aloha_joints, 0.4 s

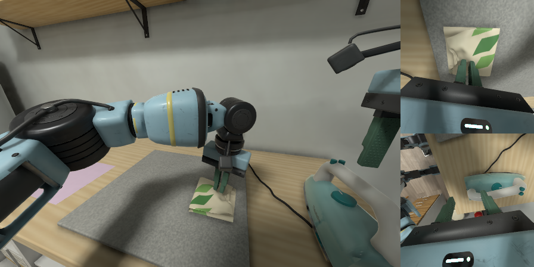R joints 165 34 -85 93 -57 112 -24, 468 -168 217, 0 0 -100, 100 1 0, 60. L joints 151 13 -99 78 108 -97 52, 572 59 51, 1 11 -99, 20 97 11, 8. Torso joints 204. Camera 266 26 320, 90 26 -34, 28 -96 0
[2.641, 0.227, -1.725, 1.367, 1.892, -1.685, 0.905, 0.07, 2.886, 0.598, -1.484, 1.624, -0.991, 1.955, -0.419, 0.55, 0.204]

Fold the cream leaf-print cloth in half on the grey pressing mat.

[2.601, 0.262, -1.645, 1.422, 1.873, -1.669, 0.321, 0.08, 2.889, 0.597, -1.483, 1.621, -0.990, 1.957, -0.419, 0.55, 0.203]
